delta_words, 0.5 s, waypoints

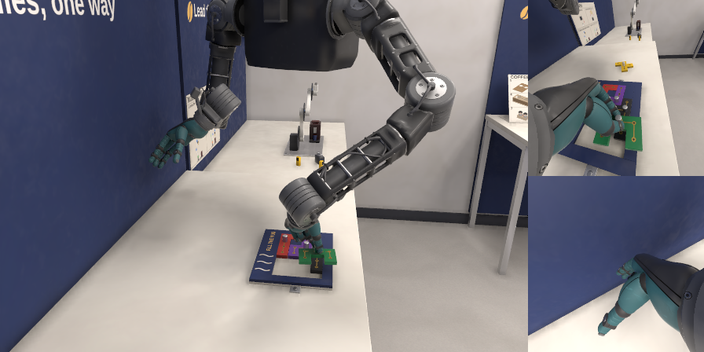R -269 352 1101, -40 67 -63, -69 24 69, 96, tips 15 -12 123, 21 106 124, 4 106 125, -13 107 122. L 123 517 927, 38 91 14, 37 -1 -93, 4, tips 15 -32 124, 16 -57 126, 6 -45 64, -10 -42 57. Base. Camera 589, 0 34 94, 100 1 0

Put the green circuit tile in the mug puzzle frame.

R right 0 L left 35 ccw 34 close 4t501493498i501507498m500500500r500501501 B500500500
